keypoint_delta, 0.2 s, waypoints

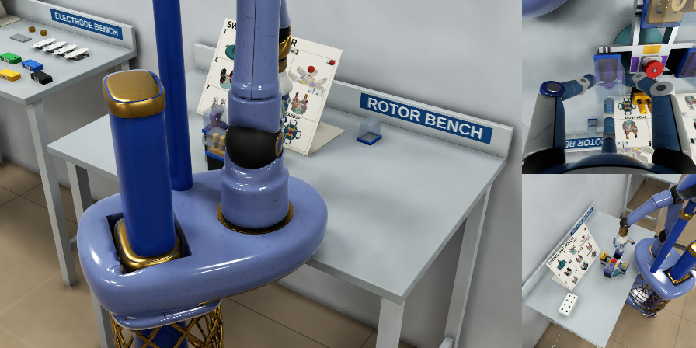R 24 770 1459, -2 100 5, -36 -6 93, 42, tips 0 -30 146, 26 15 146, -23 14 146. Base. Camera 943, 0 53 85, 100 1 0

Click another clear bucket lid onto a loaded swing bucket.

R500502500495499514505501487t500515494i479487491m517490492 B500500500
